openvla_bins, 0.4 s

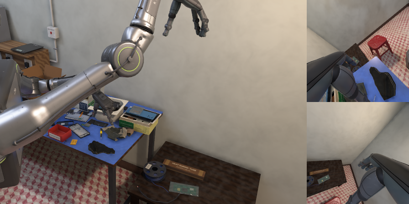R 110 -260 978, -7 88 48, 94 -10 31, 114, tips 18 -13 147, 25 124 148, 5 125 149, -15 125 145, -33 123 122. L -300 101 1569, -10 85 52, -87 -32 37, 83, tips 18 13 147, 18 -123 148, 7 -52 88, -12 -48 79, -26 -47 71. Camera 1054, 7 -87 -48

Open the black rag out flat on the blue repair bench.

128 128 128 128 128 128 255 128 128 128 128 128 128 128 128 128 128 128 128 128 128 128 126 157 128 124 131 126 184 128 128 128 128 128 128 128 128 128 128 128 128 128 128 128
